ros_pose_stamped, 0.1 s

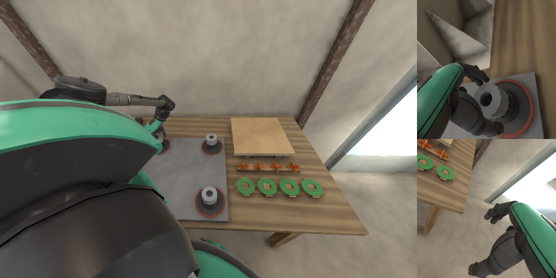R 401 -337 217, 1 1 -100, 91 42 1, 84, tips 15 -3 124, 24 96 125, 6 96 125, -10 40 66, -22 39 59. L 254 666 70, 0 0 -100, 93 -36 0, 76, tips 15 -1 124, 23 -92 126, 7 -93 125, -10 -40 66, -21 -39 60. Base. Head 45 42. Camera 86 59 589, 48 53 -70, 71 -71 -5
right_pose: {position: {x: 0.4012, y: -0.3370, z: 0.2168}, orientation: {x: 0.540, y: 0.842, z: 0.004, w: 0.000}}
right_gripper: {position: 0.0842}
right_thumb: {thumb_x: 0.0147, thumb_y: -0.0029, thumb_z: 0.1241}
right_index: {index_x: 0.0240, index_y: 0.0962, index_z: 0.1250}
right_middle: {middle_x: 0.0064, middle_y: 0.0963, middle_z: 0.1249}
right_ring: {ring_x: -0.0097, ring_y: 0.0404, ring_z: 0.0661}
right_little: {little_x: -0.0215, little_y: 0.0390, little_z: 0.0591}
left_pose: {position: {x: 0.2541, y: 0.6660, z: 0.0696}, orientation: {x: -0.824, y: -0.566, z: 0.000, w: 0.000}}
left_gripper: {position: 0.0764}
left_thumb: {thumb_x: 0.0151, thumb_y: -0.0011, thumb_z: 0.1243}
left_index: {index_x: 0.0234, index_y: -0.0922, index_z: 0.1257}
left_middle: {middle_x: 0.0066, middle_y: -0.0927, middle_z: 0.1254}
left_ring: {ring_x: -0.0099, ring_y: -0.0402, ring_z: 0.0657}
left_little: {little_x: -0.0213, little_y: -0.0390, little_z: 0.0597}
base: {forward: 0.0000, left: 0.0000, turn_left: 0.000}
head: {pan: 0.787, tilt: 0.733}

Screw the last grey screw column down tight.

right_pose: {position: {x: 0.4013, y: -0.3370, z: 0.2167}, orientation: {x: 0.540, y: 0.842, z: 0.004, w: 0.000}}
right_gripper: {position: 0.0847}
right_thumb: {thumb_x: 0.0146, thumb_y: -0.0028, thumb_z: 0.1241}
right_index: {index_x: 0.0239, index_y: 0.0963, index_z: 0.1249}
right_middle: {middle_x: 0.0063, middle_y: 0.0970, middle_z: 0.1248}
right_ring: {ring_x: -0.0098, ring_y: 0.0406, ring_z: 0.0653}
right_little: {little_x: -0.0213, little_y: 0.0391, little_z: 0.0587}
left_pose: {position: {x: 0.2550, y: 0.6665, z: 0.0697}, orientation: {x: -0.741, y: -0.671, z: 0.000, w: 0.000}}
left_gripper: {position: 0.0761}
left_thumb: {thumb_x: 0.0151, thumb_y: -0.0014, thumb_z: 0.1243}
left_middle: {middle_x: 0.0066, middle_y: -0.0926, middle_z: 0.1253}
left_ring: {ring_x: -0.0099, ring_y: -0.0403, ring_z: 0.0653}
left_little: {little_x: -0.0213, little_y: -0.0391, little_z: 0.0594}
